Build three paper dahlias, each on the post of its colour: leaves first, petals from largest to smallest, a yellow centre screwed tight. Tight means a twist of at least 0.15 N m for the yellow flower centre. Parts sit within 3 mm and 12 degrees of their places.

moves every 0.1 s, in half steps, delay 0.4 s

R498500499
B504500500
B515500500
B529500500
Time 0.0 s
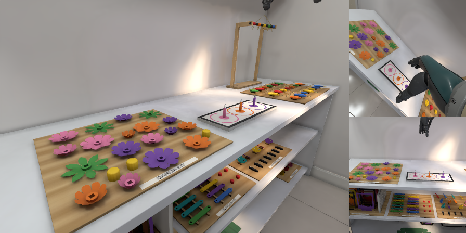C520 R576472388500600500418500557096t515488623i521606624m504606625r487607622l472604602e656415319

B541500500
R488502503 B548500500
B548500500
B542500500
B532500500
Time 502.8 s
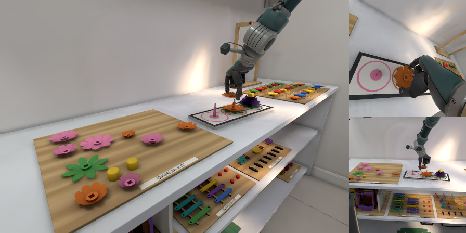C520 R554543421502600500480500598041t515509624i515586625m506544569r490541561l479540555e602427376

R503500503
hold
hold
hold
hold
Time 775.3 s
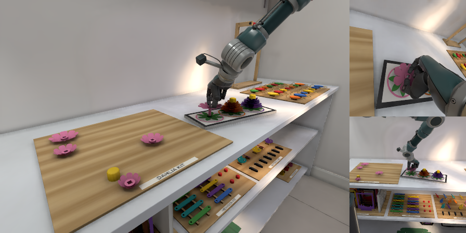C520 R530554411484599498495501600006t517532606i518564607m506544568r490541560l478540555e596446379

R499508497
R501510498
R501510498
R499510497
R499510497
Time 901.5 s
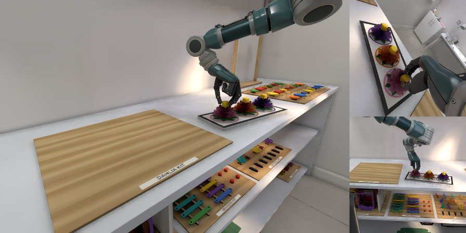C520 R544547409501600500595499467024t515526625i524565625m506565626r490543556l478542551e584472376

Rl500500502
Rr500500502
Rr500500502
Rr500500502l500500502
R502498496500496500500r500500502
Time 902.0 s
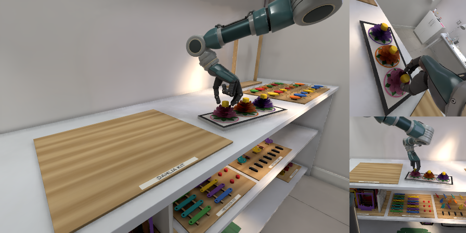C520 R544547409501600500595499467035t515521625i524571626m506572626r490540562l478540555e584472376

R502498496500488500500
R501496498500478500500l501499501
R501496498500468500500
R501496498502462501500
R500498496500460500500
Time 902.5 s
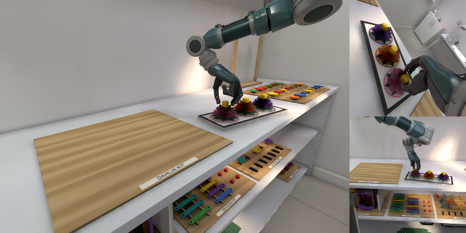C520 R544547409501600500596499471036t515521625i524571626m506572626r490540566l478540559e584472376

R499496497500460500500
R499498497500460500500
R501498498500460500500
R501500498500462500500
R501498498502462501500
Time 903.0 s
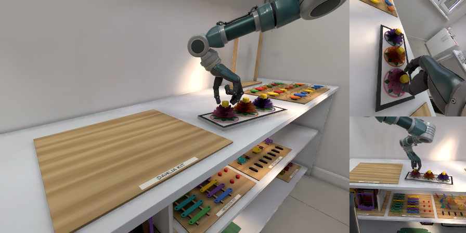C520 R544546409501600500600499505036t515521625i524571626m506572626r490540566l479539559e587468377

R501498498502460501500
R499498497500460500500
R499498497500462500500
R502498496500462500500
R502498496500460500500
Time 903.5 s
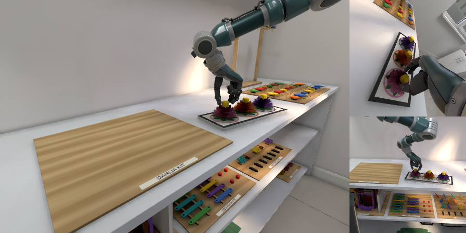C520 R544546409501600500591499540036t515521625i524571626m506572626r490540566l479539559e591462377

R499498497499460502500
R499500497499462502500
R499498497500462500500
R499498497502460501500
R499498497502460501500
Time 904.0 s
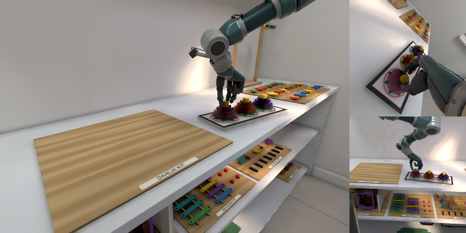C520 R544546409500600500571500571036t515521625i524571626m506572626r490540566l479539559e595454378

R502498496500462500500
R501498498500462500500
R501498498500460500500
R499498497500460500500
R500498496500462500500
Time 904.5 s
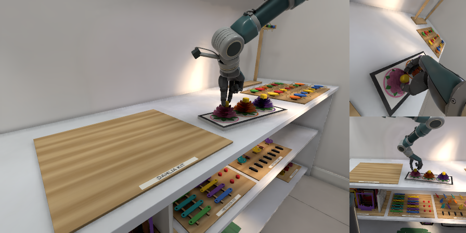C520 R544546409500600500541500591036t515521625i524571626m506572626r490540566l479539559e597446378

R500500496499462502500
R499500497499460502500
R499500497502460501500
R501500498502462501500
R501498498500462500500
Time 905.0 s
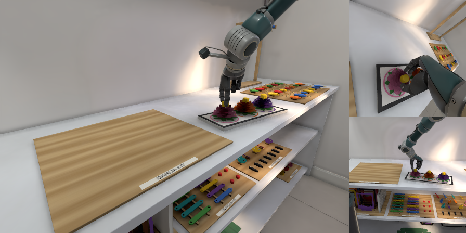C520 R544546409501600500509500600036t515521625i524571626m506572626r490540566l479539559e598438378

R499498497500462500500
R499500497500470500500
R501500498500482500500
R501500498500492500500
hold
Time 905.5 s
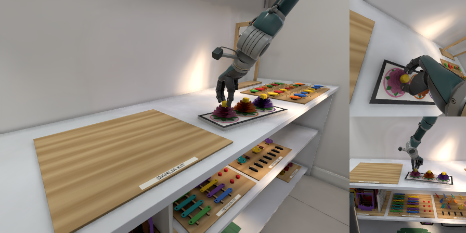C520 R543546409500600500469500595036t515521625i524571626m506572626r490540566l479539559e598430379

R499498497
hold
hold
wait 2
R498498499
hold
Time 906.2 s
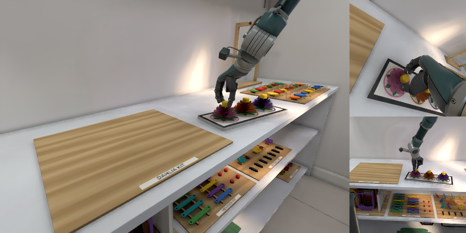C520 R544546409500600500461500592036t515521625i524571626m506572626r490540566l479539559e598429379

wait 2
R502500495t500506500i500494500m500494500
hold
R502500495t500506500i500493500m500494500
Rt500505500i500493500m500494500
Rt500505500i500493500m500494500
Rt500500499i500498499m500497499
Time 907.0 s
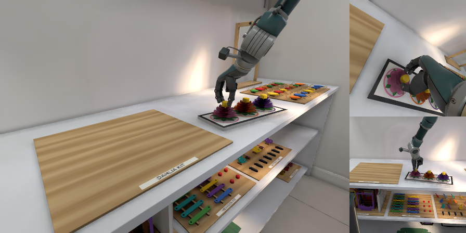C520 R544547409500600500461500592027t515525625i524567626m506568626r490540566l479539559e598429379

Rt500505498i499497498
Rt500510497i499495498m500497498r500500497l500500498
Rl501500497
Rm500496498r500500497
Rr500500497l501501497
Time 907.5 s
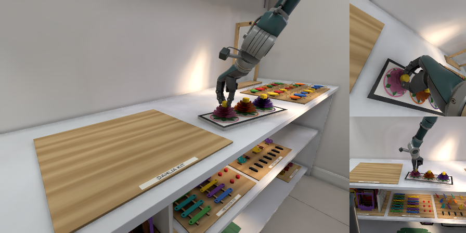C520 R544547409500600500461500592021t515527624i524562626m506564626r490540566l479539559e598429379

Rt501508498r500500497
Rl500500498
Rr500500497l500500498
hold
R499498497500504500500r500501497l500501498
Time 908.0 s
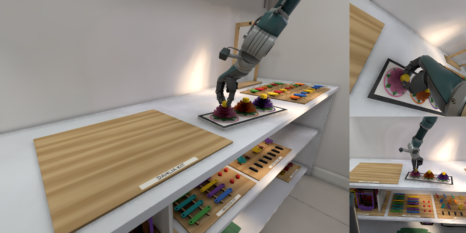C520 R544547409500600500461500592019t515529624i524562626m506564625r490540562l479540556e598429379

R501498498500512500500
R500498500502522501500
R500498500502532501500r500501499l500501499
R501498498500536500500
R501498498500538500500
R501498498500538500500r499501499
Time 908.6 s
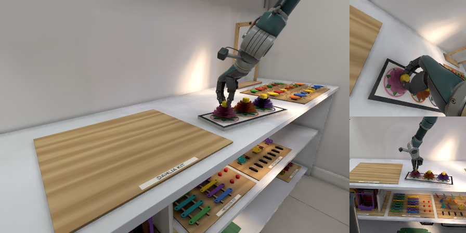C520 R544547409500600500467500594019t515529624i524562626m506563625r490541557l479541552e598429379

R499498497500536500500
R499498497500536500500
R502498496500538500500
R502498496501538498500
R499498497501536498500
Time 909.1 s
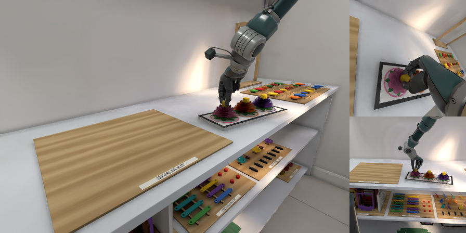C520 R544547409500600500500500600019t515529624i524562626m506563625r490542556l478541551e598435379

R499498497500536500500
R501498498500536500500
R501498498500538500500
R501498498500538500500
R501498498500536500500t503509498m500497499r500501499
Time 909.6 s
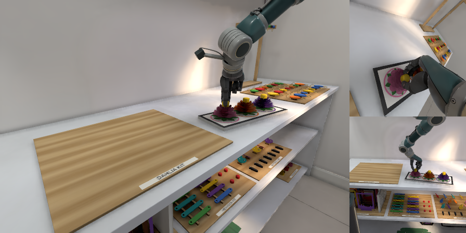C520 R544547409500600500537500593019t515529624i524562626m506564625r490542556l478542551e598445378

R502498496500536500500
R502498496500538500500
R499498497501538498500
R499498497501536498500
R501498498500536500500
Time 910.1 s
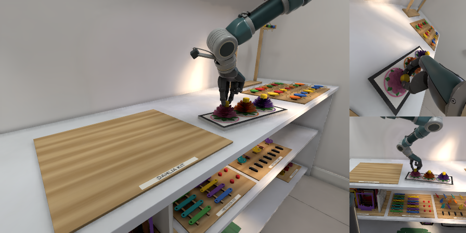C520 R544547409500600500563500577019t515529624i524562626m506563625r490542556l478542551e596452378

R501498498500536500500
R502498496500538500500
R501498498500538500500
R499500497500536500500
R499498497500536500500e484516502
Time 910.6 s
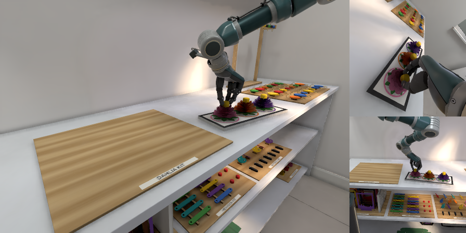C520 R544547409500600500586500551019t516529624i524562626m506563625r490543556l478542551e593460377

R502498496500536500500
R502498496500538500500
R501498498500538500500
R501498498500536500500
R502500496500536500500
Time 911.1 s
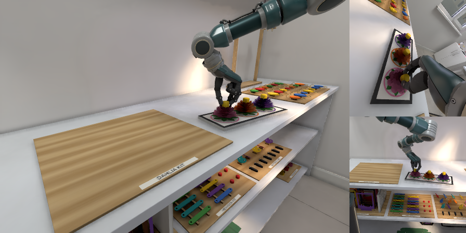C520 R544547409500600500599500516019t516529624i524562626m506563625r490543556l478542551e589466377

R500500496500538500500
R499498497501536498500
R499498497500526500500t501508498i498494498
R501498498502516501500
hold
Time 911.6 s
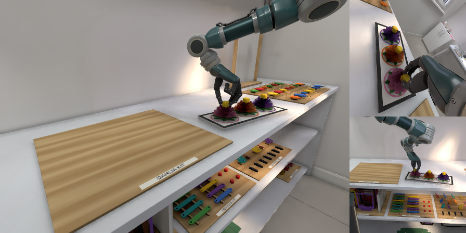C520 R544547409500600499598500481019t516529624i524562626m506563625r490543556l478542551e585471376

R500498496500502500500
hold
hold
hold
hold
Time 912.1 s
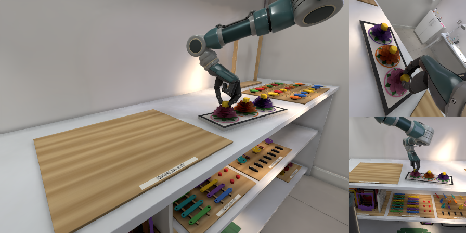C520 R544547409500600500595499467019t515529624i524562626m506563625r490543556l478542551e584473376

hold
R502498496
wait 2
Rt501506499i500496499m500498500
Rt500502500i500499500m500499500
Rt500499500i500501500m500501500
Rt500499500i499501500
Rt500498500i499502500m500502500
Rt500498500i500503500m500503500
Rt500495500i500507500m500506500r500499501l500499501
Rt500495500i500507500m500506500r500497503l500499504
Rt500497500r500498506l500499503
Rl501499506
Rr500500503l501499504
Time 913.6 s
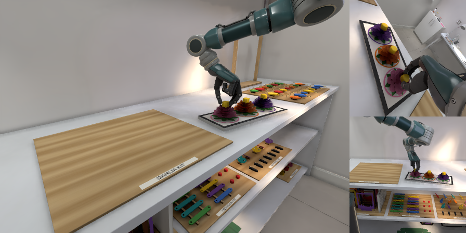C520 R544547409500600500595499467025t515526624i523565626m506566625r490543556l478541551e584473375

Rr500500502l501499504
Rr500500502l500500502
Rr500500502
Rr500500502l500500501
R500498496500494500500r500500502
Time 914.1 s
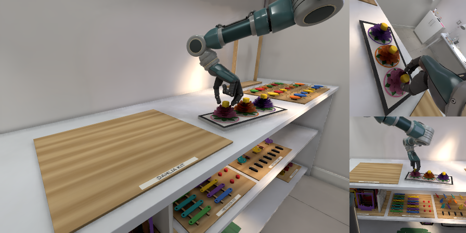C520 R544547409500600500595499467035t515522624i523572626m506572625r490540562l479539558e584473375

R500498496500488500500r500500502
R501498498502476501500
R501498498502466501500
R501496498500462500500
R501496498500460500500
R501498498500460500500
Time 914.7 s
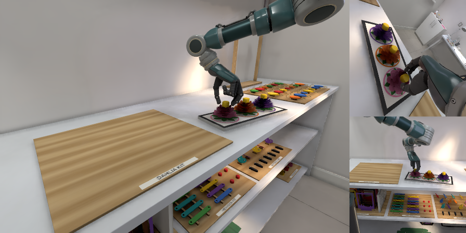C520 R544547408500600499596499472035t515522624i523572626m506572625r490540565l479539560e585472376

R500498496500462500500
R499498497500462500500
R501498498500460500500
R499498497500460500500
R499498497502462501500
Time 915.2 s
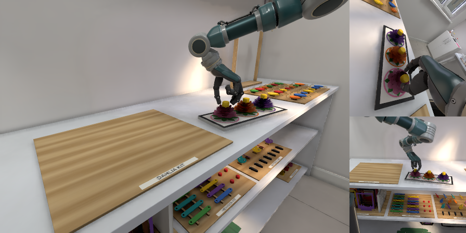C520 R544546409500600500600500506035t515522624i523572626m506572625r490540566l479539560e588468376

R501498498502462501500
R501498498500460500500
R502498496500460500500
R500500496500462500500
R499498497502462501500
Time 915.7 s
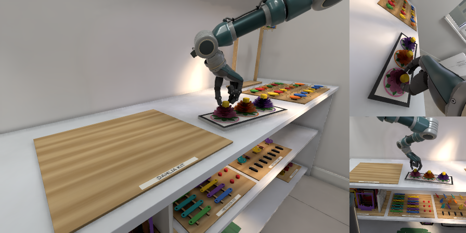C520 R544546409500600500591500541035t515522624i523572626m506572625r490540566l479539560e591463377

R499498497500460500500
R499498497500460500500
R501498498500462500500
R502498496500462500500
R500500496500460500500
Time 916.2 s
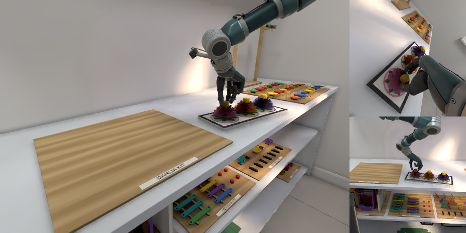C520 R544546409500600500568500573035t515522624i523572626m506572625r490540566l479539560e596453377

R499500497501460503500
R501498498501462503500
R499496497500462500500
R499498497500460500500
R499500497500460500500
